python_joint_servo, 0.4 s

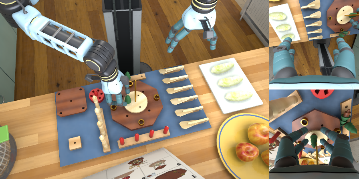R joints 83 23 -92 82 -92 73 74, 526 -27 83, 5 20 -98, -96 26 0, 32, tips 19 -24 131, 19 24 131, -19 25 131, -19 -25 131. L joints 103 51 -85 105 -78 102 -34, 451 201 258, 0 0 -100, 0 -100 0, 112, tips 19 66 131, 19 -66 131, -19 -66 131, -19 66 131. Torso joints 787. Base. Camera 886 -4 738, -51 4 -86, 8 100 0
right.servo_j([1.446, 0.403, -1.601, 1.425, -1.613, 1.269, 1.284])
right.gripper.move(0.032)
right.move_thumb(0.019, -0.024, 0.131)
right.move_index(0.019, 0.024, 0.131)
right.move_middle(-0.019, 0.025, 0.131)
right.move_ring(-0.019, -0.025, 0.131)
left.servo_j([1.794, 0.887, -1.482, 1.839, -1.363, 1.782, -0.589])
left.gripper.move(0.112)
left.move_thumb(0.019, 0.066, 0.131)
left.move_index(0.019, -0.066, 0.131)
left.move_middle(-0.019, -0.066, 0.131)
left.move_ring(-0.019, 0.066, 0.131)
torso.move(0.787)
base.move(0.000, 0.000, 0.000)

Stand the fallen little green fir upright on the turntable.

right.servo_j([1.490, 0.433, -1.572, 1.458, -1.577, 1.324, 1.276])
right.move_middle(-0.019, 0.024, 0.131)
right.move_ring(-0.019, -0.024, 0.131)
